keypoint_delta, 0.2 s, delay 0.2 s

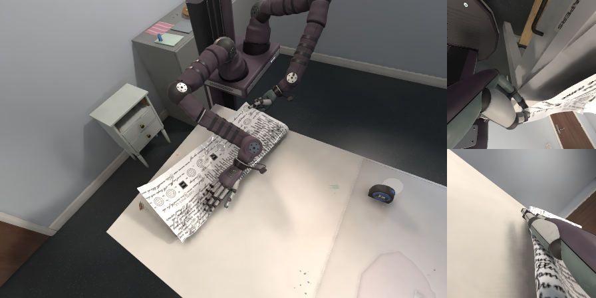R -99 890 369, -26 93 -27, -64 -38 -67, 32, tips 62 118 82, 27 160 110, 4 170 118, -17 157 116, -41 136 96. L 32 818 815, -92 -12 -38, 18 -98 -12, 0, tips 12 -34 140, 16 -42 141, 7 -38 65, -9 -36 58, -23 -35 52. Camera 1754, -11 81 57, 99 13 0

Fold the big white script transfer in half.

R528483538504501502507503498t500500500i500499501m500500499r499504496l500500500 L500500500t503489497i501509496m500500500r500500500l500500501
